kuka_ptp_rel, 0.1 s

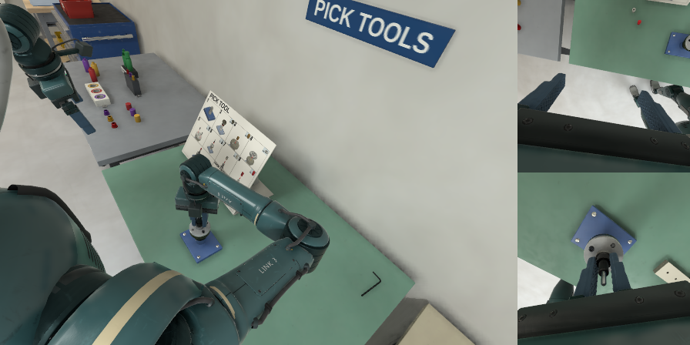R joints 71 26 -85 103 -107 90 58, 410 -58 113, -1 0 -100, 32 -95 0, 19. L joints 117 63 -88 122 99 -98 -155, 404 254 380, 30 2 -95, -54 -82 -19, 110. Torso joints 495. Base. Camera 29 -320 747, 71 20 -68, 37 -92 11

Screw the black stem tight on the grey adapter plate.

R: PTP_REL {A1 -1.05, A2 -0.12, A3 1.25, A4 -0.04, A5 -0.73, A6 0.90, A7 12.23}
R: GRIP(0.3)
